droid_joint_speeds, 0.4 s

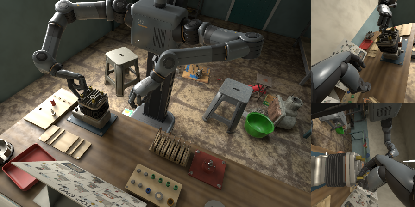R joints 65 72 -85 84 -15 62 26, 570 -141 196, 40 58 -71, -66 72 21, 0, tips 16 35 123, 25 58 124, 6 44 74, -13 40 66. L joints 76 90 -76 138 72 -47 40, 506 144 243, 0 0 -100, -83 56 0, 47, tips 17 -15 124, 26 -78 125, 6 -78 125, -13 -40 66. Torso joints 685. Base. Camera 1014 399 832, -65 -24 -72, -43 90 9

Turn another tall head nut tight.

[-0.26, 0.38, 0.15, 0.74, 0.13, -1.11, 0.25, 1.00, 0.007, 0.035, -0.023, -0.002, -0.027, -0.023, 0.000, 0.000, -0.006, 0.000, 0.000, -0.006, 0.00, 0.00, 0.00, -0.01, 0.00, 0.00, 0.00, 0.51, 0.000, 0.000, 0.000, 0.000, 0.000, 0.000, 0.000, 0.000, 0.000, 0.000, 0.000, 0.000, 0.000, 0.000, 0.000, 0.000]
